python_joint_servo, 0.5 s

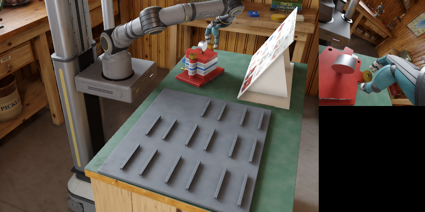R joints -152 -58 -100 71 -19 95 -92, 440 172 132, 0 0 -100, -72 70 0, 44, tips 13 11 105, 17 68 106, 3 67 105. Torso joints 490. Base. Camera 728 -1112 657, -32 77 -55, 92 38 -1
arm.servo_j([-2.658, -1.005, -1.737, 1.231, -0.340, 1.664, -1.610])
arm.gripper.move(0.044)
arm.move_thumb(0.013, 0.011, 0.105)
arm.move_index(0.017, 0.068, 0.106)
arm.move_middle(0.003, 0.067, 0.105)
torso.move(0.490)
base.move(0.000, 0.000, 0.000)

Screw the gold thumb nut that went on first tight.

arm.servo_j([-2.653, -1.015, -1.742, 1.253, -0.347, 1.641, -1.612])
arm.gripper.move(0.045)
arm.move_middle(0.003, 0.068, 0.105)
